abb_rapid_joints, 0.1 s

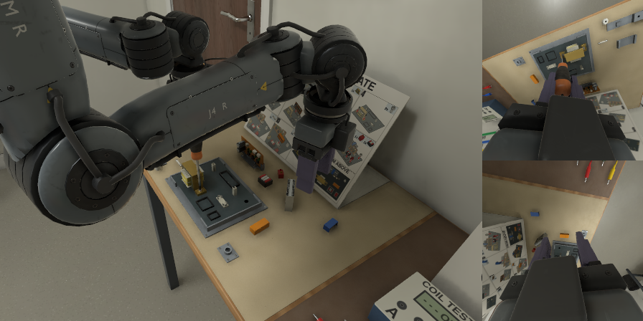R joints -2 8 -12 100 48 -100 36, 399 -270 233, 0 0 -100, -94 -33 0, 52. L joints 4 1 -59 90 71 -95 136, 308 4 202, 0 0 -100, 51 86 0, 28. Torso joints 782. Base. Camera 47 -577 630, 43 65 -63, 84 -55 0
T_ROB_R: MoveAbsJ [-2.2,7.8,-11.7,100.4,47.5,-99.9,35.8], vmax, fine, tool0;
T_ROB_R: g_MoveTo 51.7;
T_ROB_L: MoveAbsJ [4.4,1.3,-58.6,90.3,71.4,-94.8,136.4], vmax, fine, tool0;
T_ROB_L: g_MoveTo 28.5;
Set_torso [782.1];
Set_base [0.0,0.0,0.0];

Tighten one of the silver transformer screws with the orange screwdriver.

T_ROB_R: MoveAbsJ [-2.3,7.8,-11.7,100.5,47.5,-99.9,35.8], vmax, fine, tool0;
T_ROB_L: MoveAbsJ [3.3,0.3,-57.0,89.5,70.8,-93.5,135.3], vmax, fine, tool0;
T_ROB_L: g_MoveTo 0.0;
Set_base [0.0,0.1,0.0];
